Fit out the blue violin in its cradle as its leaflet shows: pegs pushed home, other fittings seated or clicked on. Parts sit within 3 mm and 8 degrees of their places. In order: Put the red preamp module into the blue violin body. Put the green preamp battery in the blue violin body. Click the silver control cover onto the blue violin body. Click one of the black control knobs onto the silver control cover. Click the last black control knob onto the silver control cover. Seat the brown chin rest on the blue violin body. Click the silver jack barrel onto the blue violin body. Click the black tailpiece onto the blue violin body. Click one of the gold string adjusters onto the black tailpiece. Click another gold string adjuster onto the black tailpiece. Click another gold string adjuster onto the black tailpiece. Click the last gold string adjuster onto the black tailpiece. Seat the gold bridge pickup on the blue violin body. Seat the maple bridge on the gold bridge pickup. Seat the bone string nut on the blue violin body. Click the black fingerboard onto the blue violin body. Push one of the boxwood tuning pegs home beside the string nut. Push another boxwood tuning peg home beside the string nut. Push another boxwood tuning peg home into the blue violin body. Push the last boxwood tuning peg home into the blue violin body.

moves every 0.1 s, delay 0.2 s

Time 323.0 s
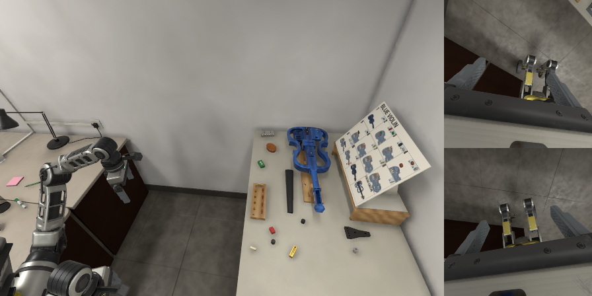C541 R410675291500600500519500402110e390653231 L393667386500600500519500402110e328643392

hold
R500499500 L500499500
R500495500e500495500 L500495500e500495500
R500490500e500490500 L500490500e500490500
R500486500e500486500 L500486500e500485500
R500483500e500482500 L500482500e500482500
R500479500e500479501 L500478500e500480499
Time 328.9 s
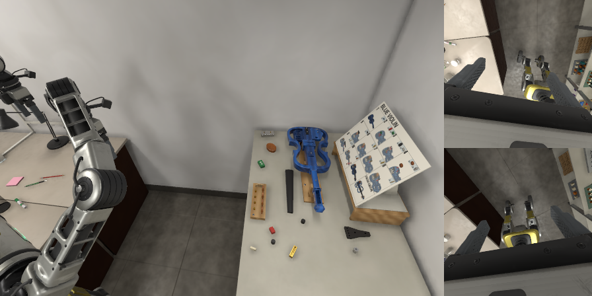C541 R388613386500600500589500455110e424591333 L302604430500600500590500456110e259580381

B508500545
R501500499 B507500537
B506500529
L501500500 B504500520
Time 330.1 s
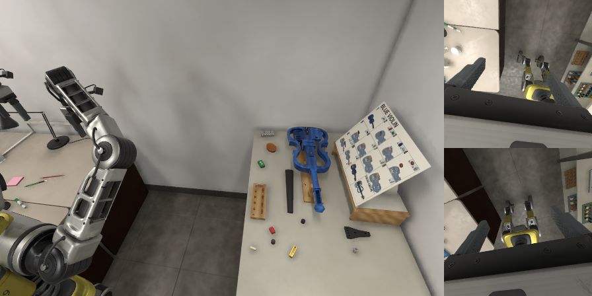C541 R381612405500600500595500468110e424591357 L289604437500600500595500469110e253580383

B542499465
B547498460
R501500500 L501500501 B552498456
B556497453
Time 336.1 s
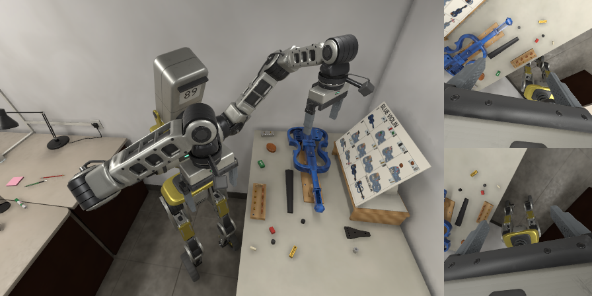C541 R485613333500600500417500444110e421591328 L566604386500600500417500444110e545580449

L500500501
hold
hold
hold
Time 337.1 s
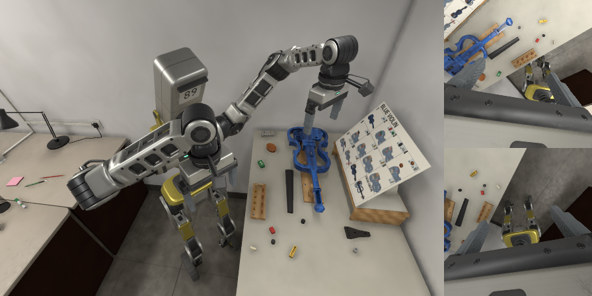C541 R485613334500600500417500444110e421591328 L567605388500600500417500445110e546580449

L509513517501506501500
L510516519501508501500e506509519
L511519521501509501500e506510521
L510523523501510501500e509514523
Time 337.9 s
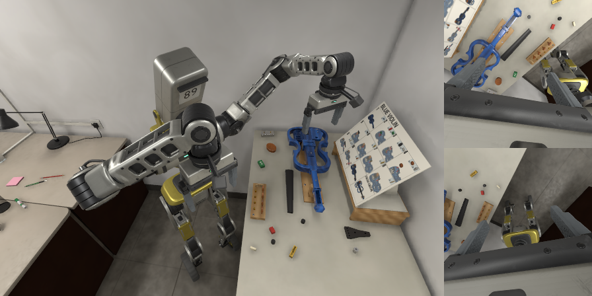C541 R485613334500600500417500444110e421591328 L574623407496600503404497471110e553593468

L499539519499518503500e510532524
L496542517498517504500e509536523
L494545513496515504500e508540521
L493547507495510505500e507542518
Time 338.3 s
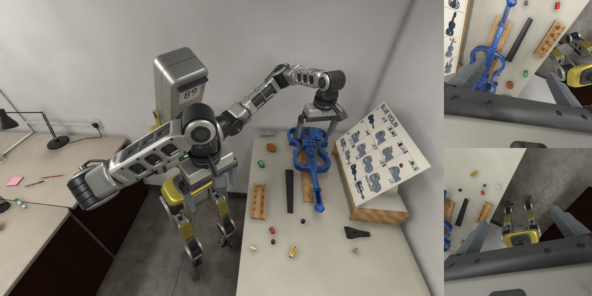C541 R485613334500600500417500444110e421591328 L574640415492600503400492498110e557607479

L493546501495503506500e506540513
L495542496496496506500e506538507
L495538492497492506500e505534503
L495535489497489507500e504528500
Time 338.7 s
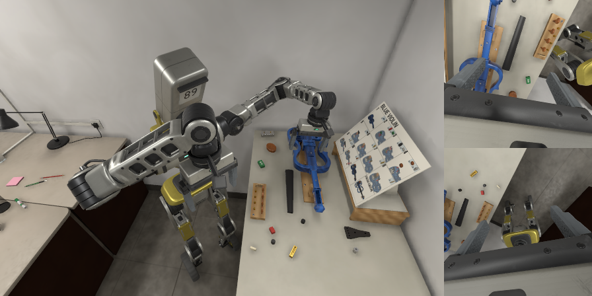C541 R485612334500600500417500444110e421591328 L571661416484599496401485505110e560625485

L494534485498487507500
L491533482499488506500e506527492
Re499498500 L487532479500490506500e506525489
L485530476500491506500e506523486
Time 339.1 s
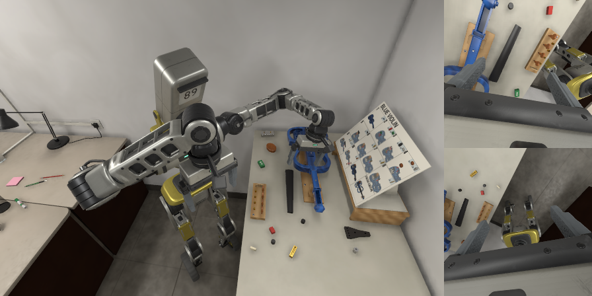C541 R485612334500600500417500444110e421591329 L569674411477597490403476490110e562635485

L482528473500492505500e507520481
L479527473501493505500e507516479
L477524472502495504500e507515477
L475522473502496503500e506513476
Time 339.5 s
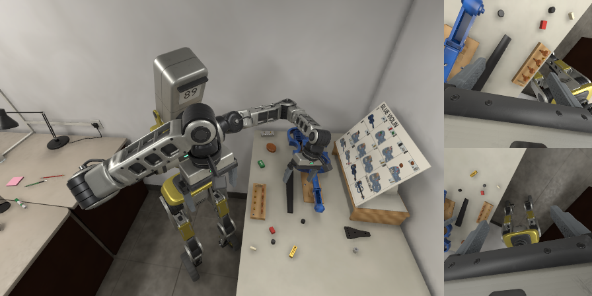C541 R485613334500600500417500444110e421591329 L560689398469594486409467476110e566647476

L475520474502497501500e506509475
L475518475502498500500e506505473
L475516476502499499500e505504472
L476514479502499498500e504501472
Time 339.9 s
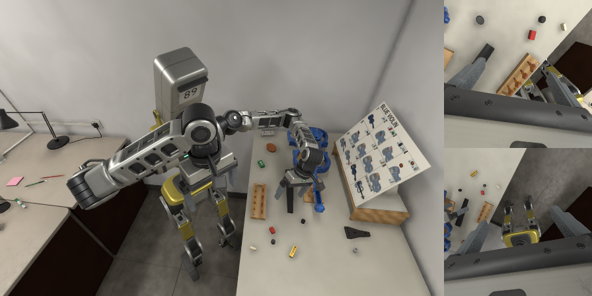C541 R485613334500600500417500444110e421591329 L550698386468594489411466471110e569652464

L477513482503499497500e504497472
L479512484503500496500e504493473
L482511486502500495500e503491475
L485510489502500495500e502489477
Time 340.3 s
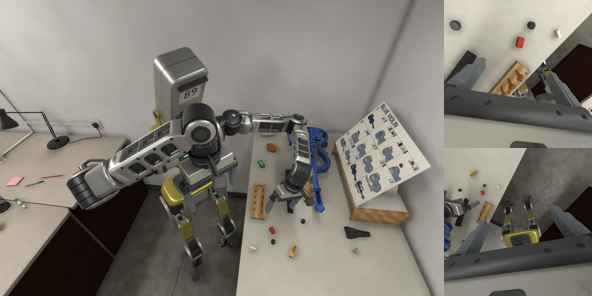C541 R485613334500600500417500444110e421590329 L541703378471596492410471468110e570652455

L487510491502500495500e501490479
L490509493502500494500e500489479
L493508495502500493500e500489482
L496507496501499493500e499487483
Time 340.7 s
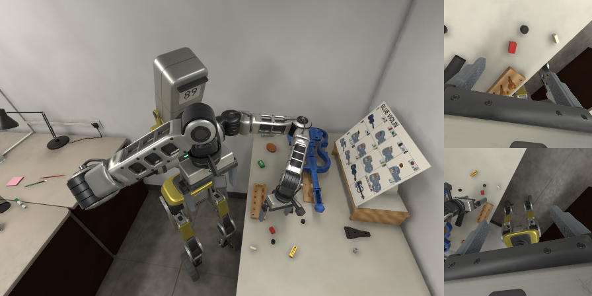C541 R485612334500600500417500444110e421590329 L534709373481598496407481468110e571646441

L497506497501499494500e498487483
L499505498501500494500e498489486
L501505499501500494500e498490488
L501504499501500495500e498490489
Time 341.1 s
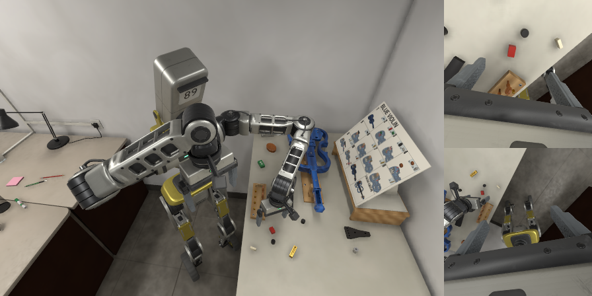C541 R485612334500600500417500444110e421590329 L533712371491600499406491466110e571641434

L502503499501499496500e499490491
L503503499500499497500
L502502500500500497500e498495495
L501501500e499492496
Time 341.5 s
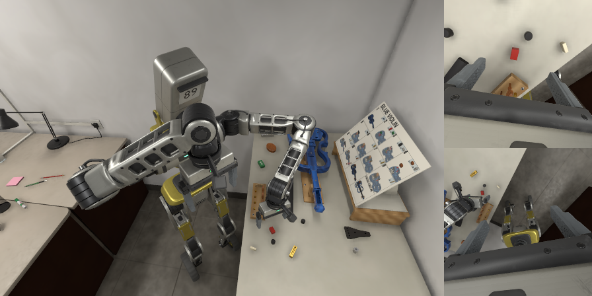C541 R485613334500600500417500444110e421590329 L534713371498600500406498465110e570637430

L501500500500500499500e499495497
hold
hold
hold
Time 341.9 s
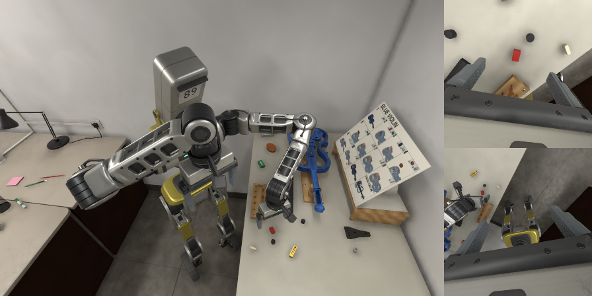C541 R485612334500600500417500444110e421590328 L534713371500600500406500466110e570635429

L500500500
L500501500500500500460
L501507500500500500460
L502515500500500499460
L503521500501500499463
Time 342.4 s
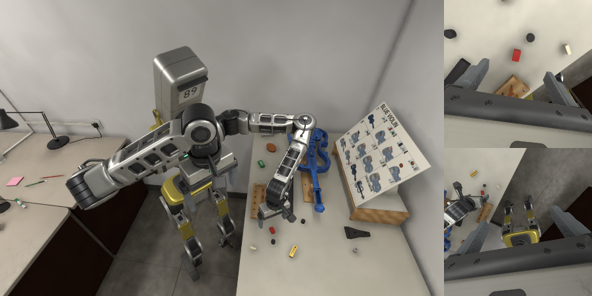C541 R485613334500600500417500444110e421590328 L534714371500600500406500466083e570635429

L502525499
L501525500
L501522500
L501517500
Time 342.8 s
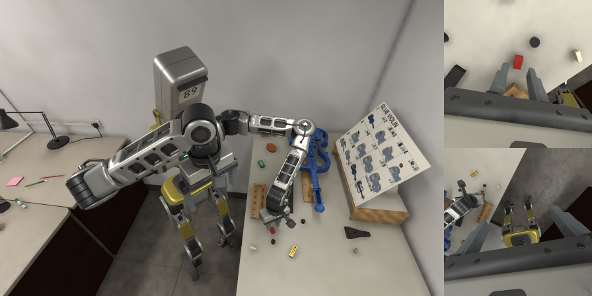C541 R485613334500600500417500444110e421590328 L535725371500600501406501466033e569641427

L499514500
L500509500
L500504500499500500467
hold
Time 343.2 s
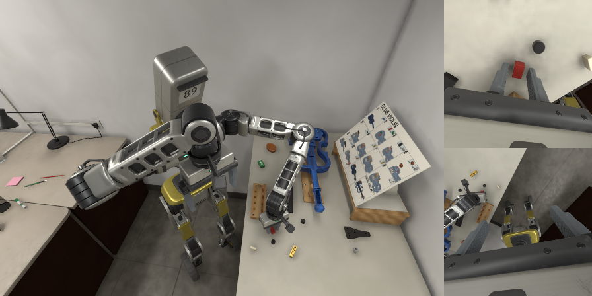C541 R485613334500600500417500444110e421590328 L535731371501600501406501466033e569644426

hold
hold
L500499500
L500491500
L500481500
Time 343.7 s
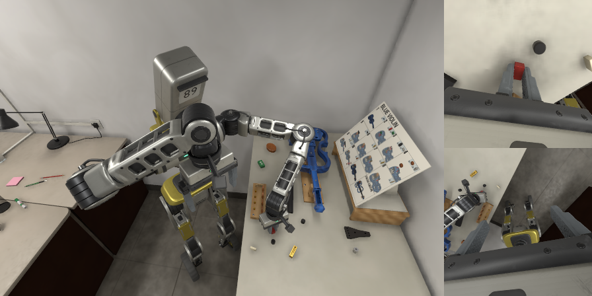C541 R485613334500600500417500444110e421590328 L535732371501600500406501466016e569645426

L504474507501498500500e505485512
L508472518501496500500e507482522
L514476531500493501500
L519480541500491501500
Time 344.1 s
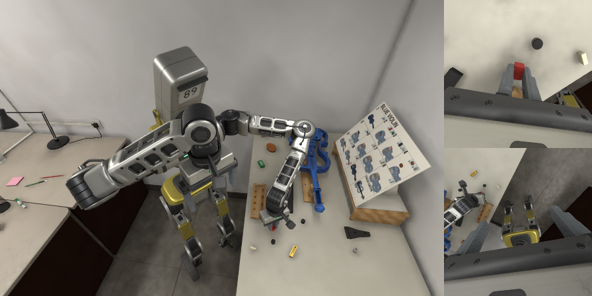C541 R485613333500600500417500444110e421591329 L536723373501600500407501464016e571639432

L522482547501489500500
L523482548501489500500
L523482548501489500500
L523482548501489500500
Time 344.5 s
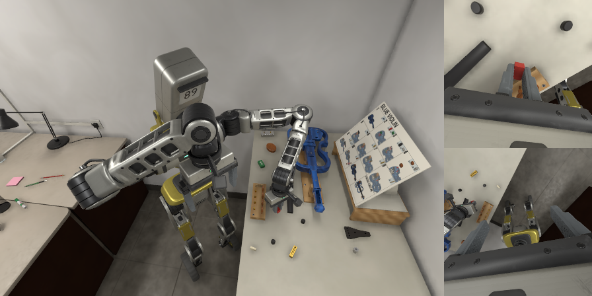C541 R485612334500600500417500444110e421591329 L545713392500600500413500451016e571636459

L523483549500489499500
L524484549500489499500
L524485550501489500500
L524487550501488500500e460515549
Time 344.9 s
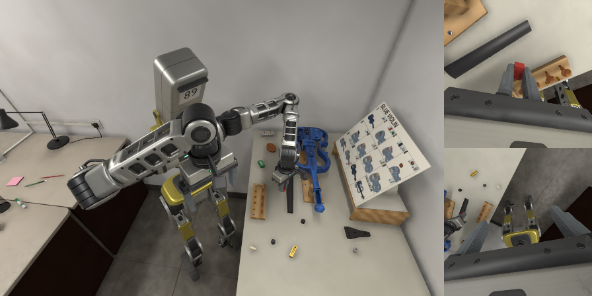C541 R485613334500600500417500444110e421591329 L554706413500600499423500437016e560639488

L525490551501488499500e458516542
L525492551501488500500e459513535
L525493552501488500500e461510528
L526495552501489500500e465507522
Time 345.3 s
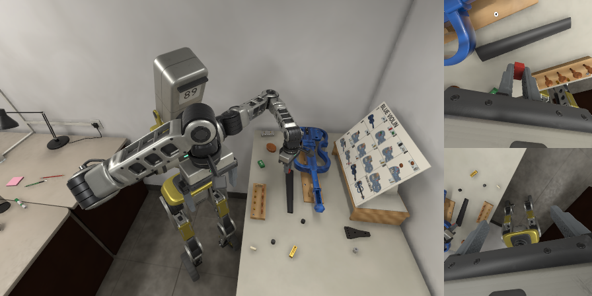C541 R485613334500600500417500444110e421591329 L564700436500600499435500424016e541645507

L526498552501489500500e469506517
L525499552501488499500e474504512
L525501552501488499500e479502509
L525503552501488500500e484499507
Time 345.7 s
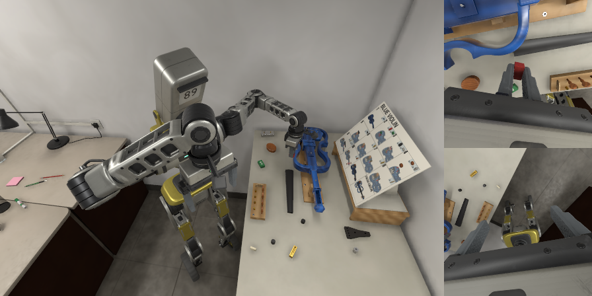C541 R485612334500600500417500444110e421590329 L574698459500600500450499414016e526648515

L525503552501488500500e490499504
L525503552501488499500e494501502
L524504550501489499500e497500501
L523504547500489499500e503499499
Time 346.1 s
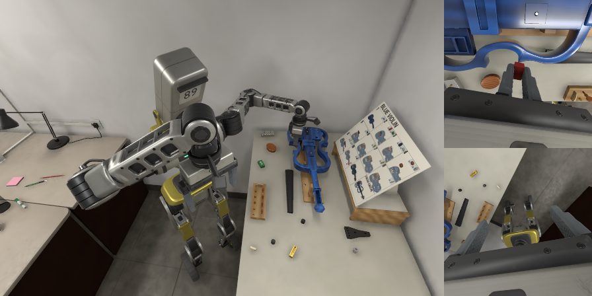C541 R485613334500600500417500444110e421591329 L584699482499600500466500406016e521649517

L519507539500491499500e506500498
L514512528501494500500
L509514515501497500500
L504514505
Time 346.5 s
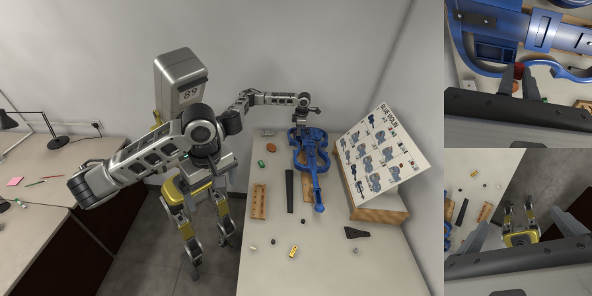C541 R485613334500600500417500444110e421590329 L592702501500600500481500402016e522649516

L501509501
hold
hold
hold
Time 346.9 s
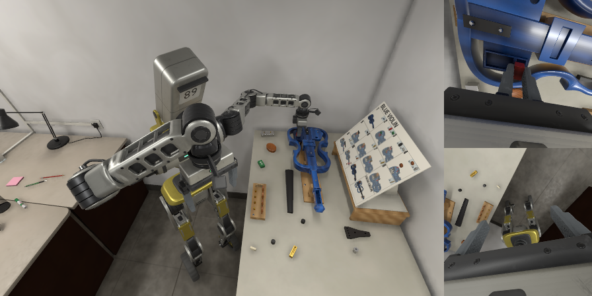C541 R485613334500600500417500444110e421590329 L594707504500600500482500402016e523649516

L500501498496500504500
L499502496490500510500
L499501497491500509500
L500500499
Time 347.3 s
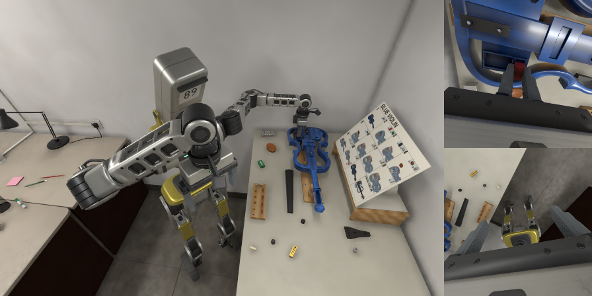C541 R485613334500600500417500444110e421590329 L594707503495600495482495402016e524650515

L500502499
L500504500
hold
L501501501
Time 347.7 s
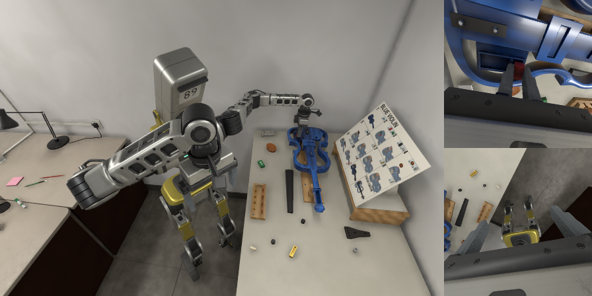C541 R485613334500600500417500444110e421590329 L594708502490599490483488402016e527650514

L502501501501500499500
L502501501502500498500
L501501501505500496500
L500502500508500492500
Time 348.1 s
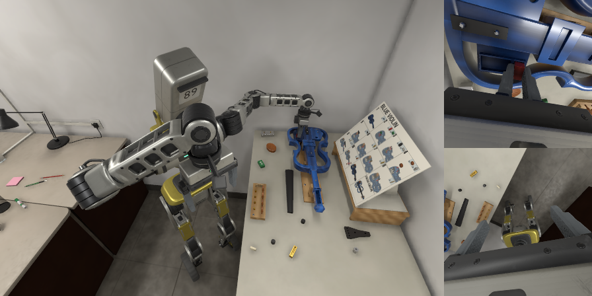C541 R485613334500600500417500444110e421590329 L594709503491599491483490402016e527650514

L499502500507500493500
L499503499
hold
hold
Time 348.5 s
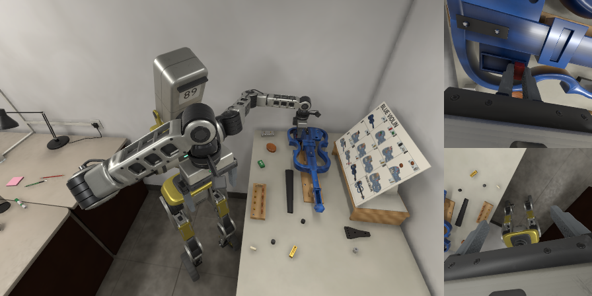C541 R485613334500600500417500444110e421590329 L594710503499600500483500402016e524649516

hold
L500500500500500500515
L500500500500500500506
hold
hold
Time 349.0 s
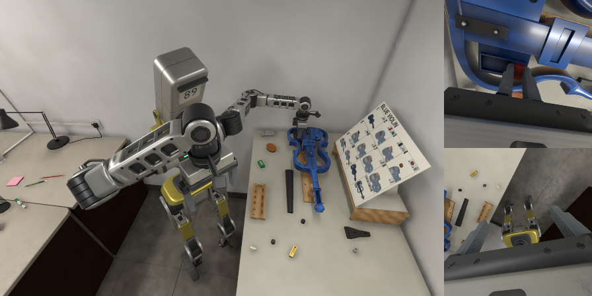C541 R485613334500600500417500444110e421590329 L594710503499600500483500402030e524649515

hold
L500499500
L500498500
L499498500
L500498500e498503500
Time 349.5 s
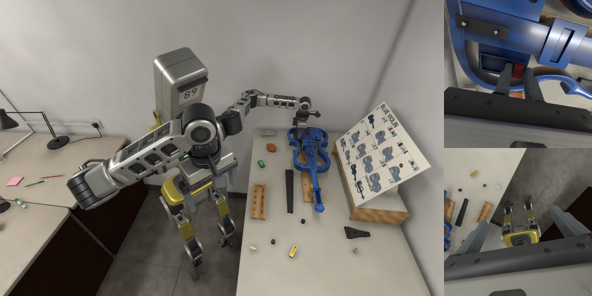C541 R485613334500600500417500444110e421590329 L594710503499600500483500402022e524649515

L500499500
hold
L500500500500500500478
hold
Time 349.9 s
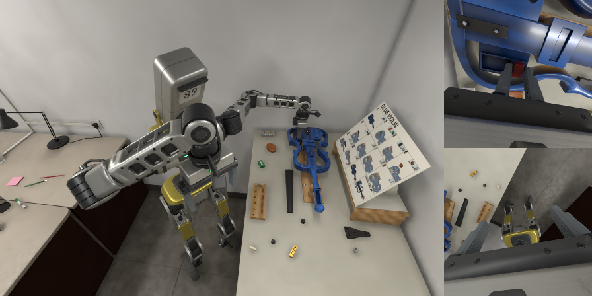C541 R485613334500600500417500444110e421590329 L594709503499600500482500402022e524650515

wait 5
L500501500
L499502500
L499503500
hold
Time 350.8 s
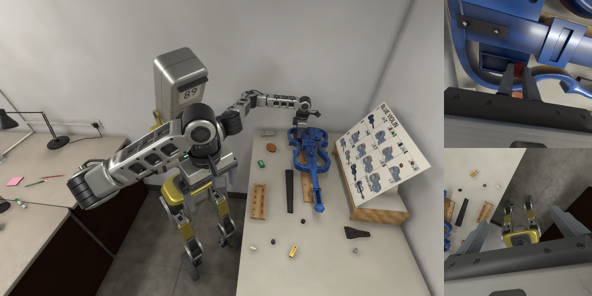C541 R485613334500600500417500444110e421590329 L594709503499600500482500402016e523650515

L500504500500500500500
L500505500
hold
hold
L500502500
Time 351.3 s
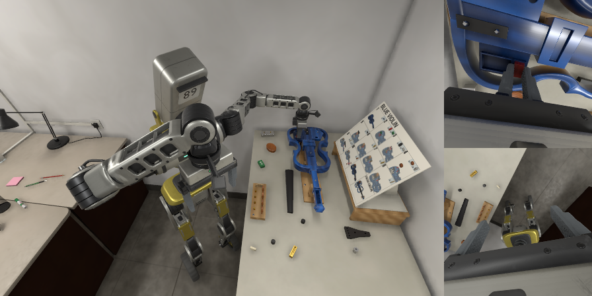C541 R484613334500600500417500444110e421590329 L594709503500600500483500402016e523650516

L500501500500500501515
L499501500500500501511
hold
hold
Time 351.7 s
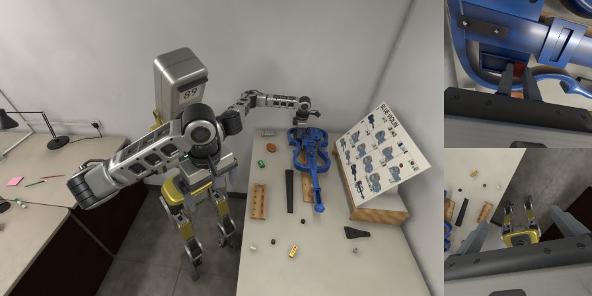C541 R485613334500600500417500444110e421591329 L594710503499600500482500402027e523650515

L500498500
L500492500
L499486499
L493486496503504500500
L484490493506509502500
